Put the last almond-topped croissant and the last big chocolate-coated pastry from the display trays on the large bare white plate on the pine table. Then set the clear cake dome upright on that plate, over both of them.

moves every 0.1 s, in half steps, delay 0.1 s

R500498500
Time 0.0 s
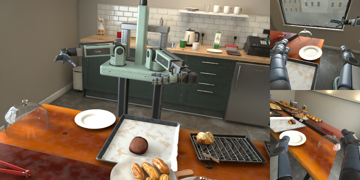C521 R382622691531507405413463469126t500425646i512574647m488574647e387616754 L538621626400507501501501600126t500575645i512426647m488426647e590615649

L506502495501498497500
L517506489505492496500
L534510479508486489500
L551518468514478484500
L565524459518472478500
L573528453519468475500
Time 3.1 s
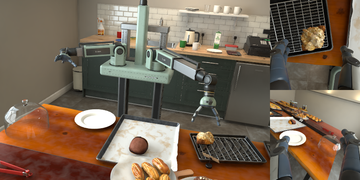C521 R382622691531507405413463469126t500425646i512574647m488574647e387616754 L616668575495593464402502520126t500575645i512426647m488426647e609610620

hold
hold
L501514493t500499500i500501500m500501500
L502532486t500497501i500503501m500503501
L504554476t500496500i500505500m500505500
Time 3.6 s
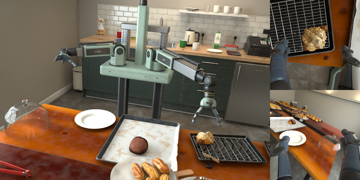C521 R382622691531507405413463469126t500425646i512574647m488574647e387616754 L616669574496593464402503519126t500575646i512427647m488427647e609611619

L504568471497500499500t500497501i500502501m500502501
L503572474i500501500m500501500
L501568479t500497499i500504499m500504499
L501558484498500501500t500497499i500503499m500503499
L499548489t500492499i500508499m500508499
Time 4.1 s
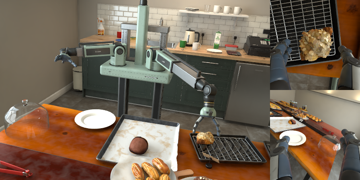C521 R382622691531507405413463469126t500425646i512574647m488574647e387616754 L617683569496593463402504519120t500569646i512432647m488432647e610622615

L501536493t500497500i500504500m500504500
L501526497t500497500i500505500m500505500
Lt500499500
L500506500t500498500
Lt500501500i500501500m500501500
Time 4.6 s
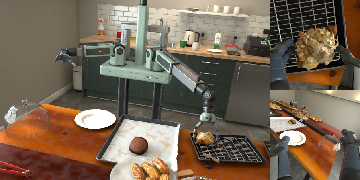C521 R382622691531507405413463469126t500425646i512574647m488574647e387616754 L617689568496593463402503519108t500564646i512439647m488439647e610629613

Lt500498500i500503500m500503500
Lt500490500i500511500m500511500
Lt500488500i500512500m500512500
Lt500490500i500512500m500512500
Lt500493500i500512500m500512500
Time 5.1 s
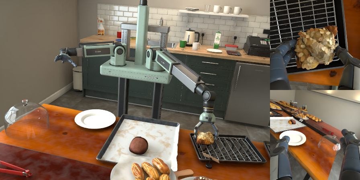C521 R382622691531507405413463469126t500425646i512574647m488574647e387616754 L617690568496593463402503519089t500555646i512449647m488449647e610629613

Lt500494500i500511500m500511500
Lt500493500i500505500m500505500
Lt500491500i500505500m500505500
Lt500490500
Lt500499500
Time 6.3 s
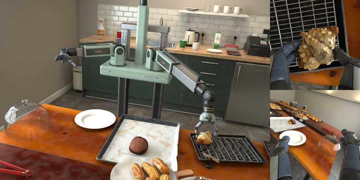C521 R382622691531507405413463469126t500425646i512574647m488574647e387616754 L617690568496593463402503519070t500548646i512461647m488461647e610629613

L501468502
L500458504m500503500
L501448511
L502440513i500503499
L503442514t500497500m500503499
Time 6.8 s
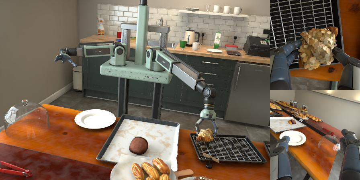C521 R382622691531507405413463469126t500425646i512574647m488574647e387616754 L617684568496593463402503519068t500547645i512462647m488462647e610624614

L502450513
L502468508
Li500502500
Lm500502500
Lt500497500
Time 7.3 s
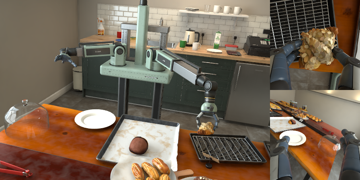C521 R382622691531507405413463469126t500425646i512574647m488574647e387616754 L618675571496593462402503519066t500546646i512463646m488463646e610617616

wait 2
L488488503500502500500
L474478506
L448466512499504498500t500497500
L426460516499506498500i500503500
L400462523499506498500m500503500
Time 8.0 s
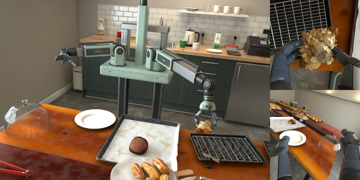C521 R382622691531507405413462469126t500425646i512574647m488574647e387616754 L614672571496593463402503520066t500546646i512463646m488463646e607614617

L380468528499508498500
L370478530499508498500t500497500
L364486531499508498500
L364494531499508498500
L362498532499510498500t500497500
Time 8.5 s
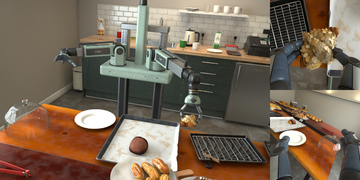C521 R382622691531507405413463469126t500425646i512574647m488574647e387616754 L590666577495592462403505525064t500545646i512464646m488464647e587610624

L364500531498510496500
L362500532499508498500
L364500531499508498500
L362500532499508498500i500502500
L364500531499510498500
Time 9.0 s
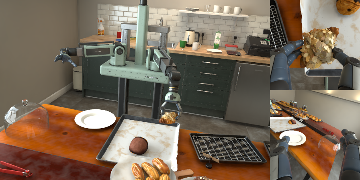C521 R382622691531507405413463469126t500425646i512574647m488574647e387616754 L561666583495592461405508531064t500545646i512464646m488464647e563610632

L362500532499510498500
L364498531499510498500
L362498532499508498500t500497500i500502500
L364498531499508498500
L364500531499508498500m500503500
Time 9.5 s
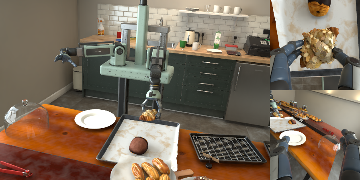C521 R382622691531507405413463469126t500425646i512574647m488574647e387616754 L533667590494592461408510537063t500545646i512464647m488464647e540610638

L364500531499510498500
L362500532499510498500m500502500
L362500532499508498500
L362500532499508498500t500498500
L364500531499508498500i500501500
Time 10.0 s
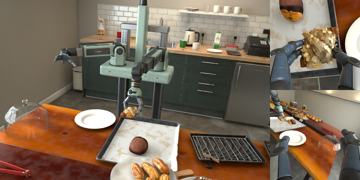C521 R382622691531507405413463469126t500425646i512574647m488574647e387616754 L504667596494592460410512542063t500544646i512465647m488465647e516610644

L364500531499510498500t500499500m500501500
L364500531499510498500
L366504530499508498500
L372514529499508498500
L384530528499508498500t500497500i500502500m500502500
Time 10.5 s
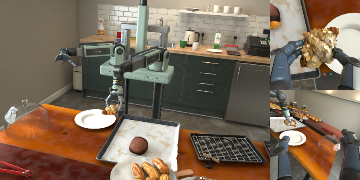C521 R382622691531507405413463469126t500425646i512574647m488574647e387616754 L475667603493591460413514548063t500545646i512464647m488465647e493611648

L412552521498508501500t500496500
L442570513498506501500i500503500
L470576506498504501500
L487574504500504500500t500498500i500502500
L495564503
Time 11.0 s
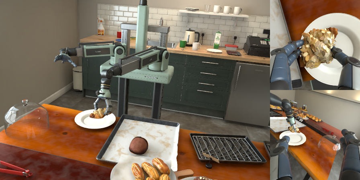C521 R381622691531507405413463469126t500425646i512574647m488574647e387616754 L458678607492591460416516551062t500544646i512465647m488465647e478620651

L498554501
L500540500t500499500i500501500
L500528500
L503516501
Lm500501500
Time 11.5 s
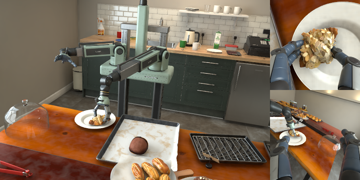C521 R381622691531507405413463469126t500425646i512574647m488574647e387616754 L457689607492591460416516552062t500544646i512465647m488465647e477629651

hold
hold
hold
L500498500499500498500
Lt500500499i500499500m500499500
Lt500504500i500492500m500493500
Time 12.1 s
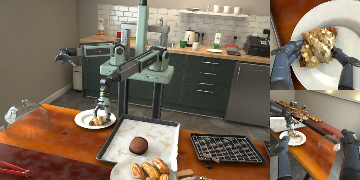C521 R382622691531507405413463469126t500425646i512574647m488574647e387616754 L457690607492591460416516552063t500545646i512465647m488465647e477630651

Lt500507500i500485500m500485500
Lt500508500i500484499m500485499
Lm500488499
hold
Li500498500m500498500
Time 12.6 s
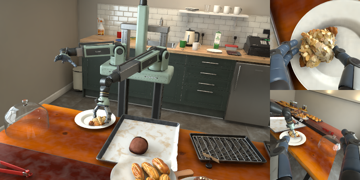C521 R382622691531507405413463469126t500425646i512574647m488574647e387616754 L457690607492591459416516552088t500553646i512448646m488449647e477630651

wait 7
L502498499
hold
hold
L502480499499498503500
L503460501
L502428504495496504500
L504404507495494504500t500503500i500496500m500496500
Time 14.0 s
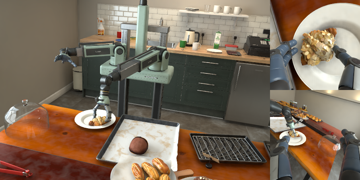C521 R381622691531507405413463469126t500425646i512574647m488574647e387616754 L457687607492591459416516552090t500554645i512447647m488448647e477628651

L510382502492492506500
L522376491493490508500t500505500i500495500m500495500
L549398467493490508500t500505500i500495500m500495500
L572428442493490508500
L594470423493492508500t500506500i500494500m500494500
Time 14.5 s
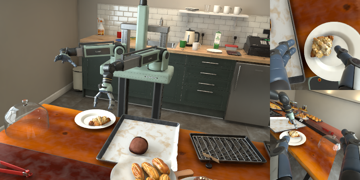C521 R381622691531507405413463469126t500425646i512574647m488574647e387616754 L461664605490588454412514546101t500560646i512441647m488442647e481611654

L602496412491492509500t500504500i500496500
L604514409491492509500t500507500i500493500m500493500
L604520409490490507500t500504500i500496500m500496500
L606522408492490506500t500507500i500493500m500493500
L606522408492490506500t500504500i500496500m500496500
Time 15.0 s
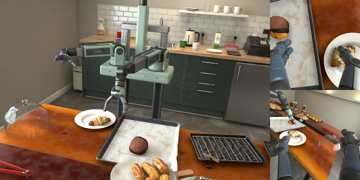C521 R382622691531507405413463469126t500425646i512574647m488574647e387616754 L482664587488585448409511539117t500568646i512433647m488434647e499611642

L606522408491490509500t500507500i500493500m500493500
L604520407491490509500
L604520409491490509500t500503500i500497500
L603520410490492507500
L595520418492492506500
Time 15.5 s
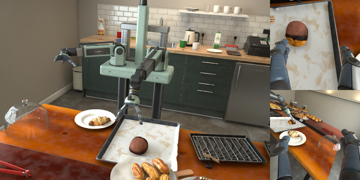C521 R382622691531507405413463469126t500425646i512574647m488574647e387616754 L504669567487581443406508532126t500575645i512426647m488426647e517617628

L583516428494492505500
L562512445495494504500
L544508463495496504500
L525504479496498502500
hold
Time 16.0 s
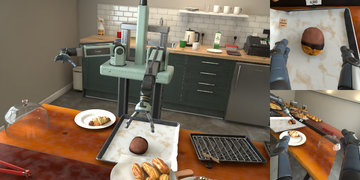C521 R382622691531507405413463469126t500425646i512574647m488574647e387616754 L518672555486578439404505528126t500575645i512426647m488426647e530622617

hold
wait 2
L500508491t500498501i500502501m500502501
L500522482t500497501
L498540470498500501500t500495500i500505500m500505500
L498552463
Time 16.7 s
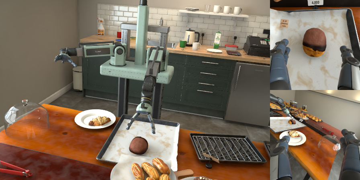C521 R382622691531507405413463469126t500425646i512574647m488574647e387616754 L519673553487578438404506528126t500574646i512427647m488427647e531623615

L498558463t500497499i500503499
L499560467498500501500t500497499i500503499m500503499
L499554476t500497500i500504500m500504500
L498550483t500497500i500505500m500504500
L498542487t500497500i500505500m500504500
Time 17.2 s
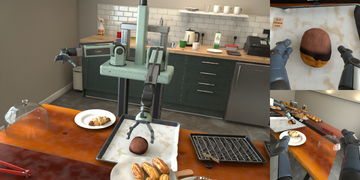C521 R382622691531507405413463469126t500425646i512574647m488574647e387616754 L519685546486577437404505528117t500568645i512434647m488434647e531634608

L498536492t500491500i500505500m500504500
L500528496t500497500i500504500m500504500
L501520497t500498500i500505500m500504500
Lt500499500m500504500
L500506500
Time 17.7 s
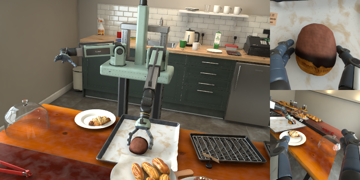C521 R382622691531507405413463469126t500425646i512574647m488574647e387616754 L518692544486577437404505528105t500562646i512440647m488440647e531640606

Lt500497500i500501500
L500500500t500499500i500502500
Lt500497500i500504500m500504500
Lt500489500i500512500m500511500
Li500512500m500511500
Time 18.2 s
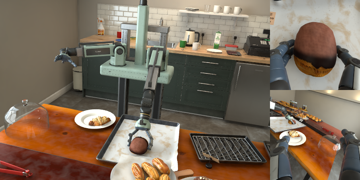C521 R382622691531507405413463469126t500425646i512574647m488574647e387616754 L518693544486577437404505528097t500558646i512445647m488444647e531641606

Lt500490500i500512500m500511500
Lt500493500i500505500m500509500
Lt500493500i500505500m500504500
Lt500492500i500505500m500504500
Lt500498500m500504500
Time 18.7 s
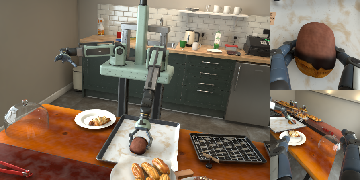C521 R382622691531507405413463469126t500425646i512574647m488574647e387616754 L518693544486577437404505528078t500549646i512454647m488455647e531641606

Lt500503500i500505500
Lt500499500i500502500m500502500
Li500502500
L500492500
L500484500t500496500
L501472502
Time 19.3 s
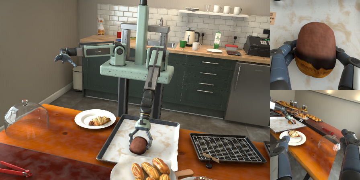C521 R382622691531507405413463469126t500425646i512574647m488574647e387616754 L518693544486577437404505528078t500550646i512455647m488456647e531641606

L502462504
L504450507
L503442512
L504440513
L504446513
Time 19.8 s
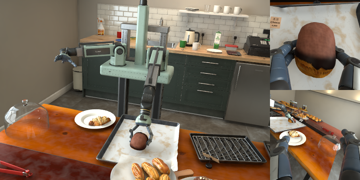C521 R382622691531507405413463469126t500425646i512574647m488574647e387616754 L518686545486577437404505528077t500549645i512455647m488456647e531634607

L504460509
L503478505
hold
hold
hold
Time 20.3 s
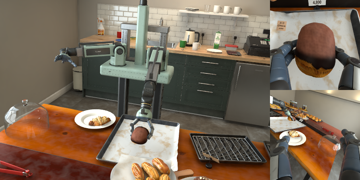C521 R382622691531507405413463469126t500425646i512574647m488574647e387616754 L519678547486577437404505528077t500549645i512455647m488456647e532628609

L493486508500502500500
L486474516
L468456531500506500500
L453448545501508502500m500502500
L433446564502510504500
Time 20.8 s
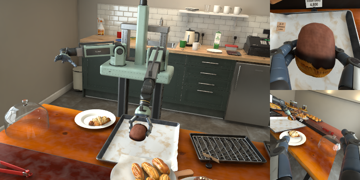C521 R382622691531507405413463469126t500425646i512574647m488574647e387616754 L516674550485577438405505530077t500549645i512455647m488456647e530625612

L421452579502512504500t500497500
L408466590502512504500
L404478594502512504500
L400490596502512504500
L400496596503514505500
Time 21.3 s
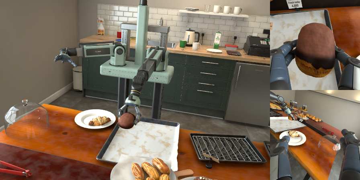C521 R382622691531507405413463469126t500425646i512574647m488574647e387616754 L498666567478577440407503537076t500549645i512455647m488456647e520618626

L400500596503514505500
L400500596503514505500
L400500596502512504500
L400500596502512504500
L400500596502514504500
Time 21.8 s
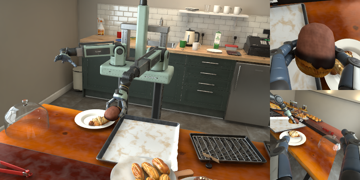C521 R382622691531507405413463469126t500425646i512574647m488574647e387616754 L477666587471577443411500546076t500548645i512455647m488456647e507618642

L400500596502514504500
L402500595502514504500
L402500595503512505500
L402502595503512505500
L402506595503514505500
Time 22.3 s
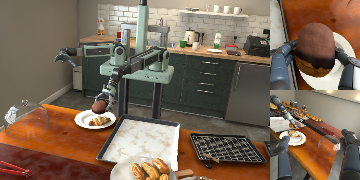C521 R382622691531507405413463469126t500425646i512574647m488574647e387616754 L456667607464577447416497553076t500548645i512455647m488456647e494618658

L407516588502514504500
L417530581502512504500
L438554559502510504500
L459570540502510504500
L479578521502508504500
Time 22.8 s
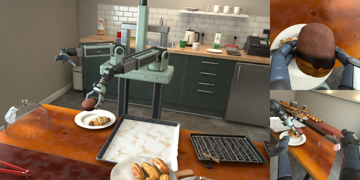C521 R381622691531507405413463469126t500425646i512574647m488574647e387616754 L438673624458576451420495560076t500548645i512455647m488456647e482622671

L490574512
L497564504501504502500
L501554502
L502540499
L502528499
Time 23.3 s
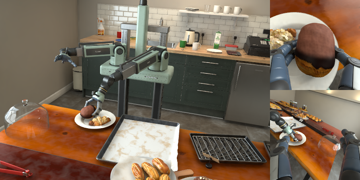C521 R381622691531507405413463469126t500425646i512574647m488574647e387616754 L436688626455576453423493563076t500548645i512455647m488456647e480634672

L502516499
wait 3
L500498500
Lt500499500i500499500m500499500
Lt500504500i500495500m500494500
Lt500506500i500492500m500491500
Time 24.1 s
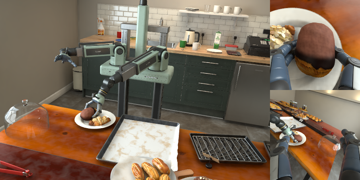C521 R381622691531507405413463469126t500425646i512574647m488574647e387616754 L436691626455576453423493563077t500548645i512454647m488455647e480638672

Lt500506500i500492500m500491500
Lt500504500i500494500m500494499
Li500498500
Lm500499500
hold
hold
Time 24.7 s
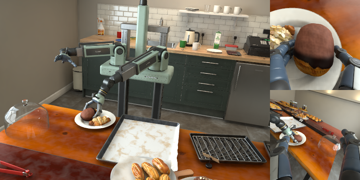C521 R381622691531507405413463469126t500425646i512574647m488574647e387616754 L436690626455576453423493563093t500555646i512445647m488445647e480638672

Lm500501500
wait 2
R497504486502504499500t500502501i500499501m500499501 L503482501500498500500
R493510468505510497500t500508503i500494502m500494502 L504464503502496499500
R486518440510516497500t500505500i500495500m500495500 L505434506504492498500
R480524418513524496500 L511412508505488496500
R474530397517530494500t500500498i500499498m500499498 L517390507505486496500
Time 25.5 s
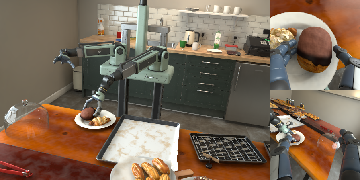C521 R380624685525510404411465473120t500431647i512568648m488568648e388616751 L436684626456577453421493561093t500555646i512446647m488446647e480633672

R470534385519534493500t500502499i500498499m500498499 L529380506506484495500
R470534379521536492500t500503500i500496500m500496500 L553390494506484495500
R469534377521536492500t500504500i500495500m500495500 L579408484506484495500
R468530375521538492500t500503500i500495500m500495500 L603440469506484495500
R469528373521538492500t500508500i500496500m500496500 L616466463506482495500
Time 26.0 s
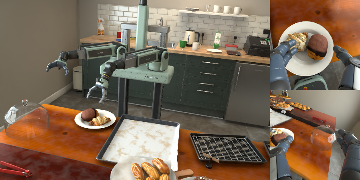C521 R373632661504522403404473490112t500434646i512564647m488564647e393616734 L446662626465580451415494551092t500555646i512446647m488446647e484614674

R469524373521538492500t500502500i500496500m500496500 L624484457506482495500
R468524371521538492500t500507500i500496500m500496500 L626492456506482495500
R466520372521536492500t500501500i500496500m500496500 L627494455508484494500
R467518369521536492500t500507500i500495500m500495500 L626496456508484494500
R467514369521536492500t500502500i500495500m500495500 L625494454508484494500
